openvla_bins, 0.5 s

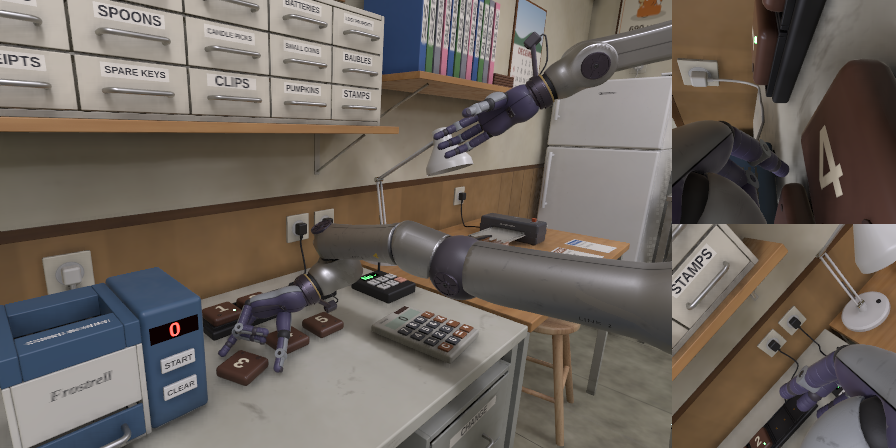R 235 -191 776, -90 39 -19, -12 20 97, 106, tips 16 -12 136, 28 115 137, 6 116 138, -18 116 134. L -163 249 741, -30 80 -52, 94 17 -28, 67, tips 17 9 136, 28 -112 138, 6 -36 99, -11 -31 88. Camera 442, 2 -97 -24

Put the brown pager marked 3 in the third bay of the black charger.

128 128 128 128 128 128 255 128 128 128 128 128 128 128 128 128 128 128 128 128 128 128 128 128 128 108 128 115 128 127 140 128 128 128 128 128 128 128
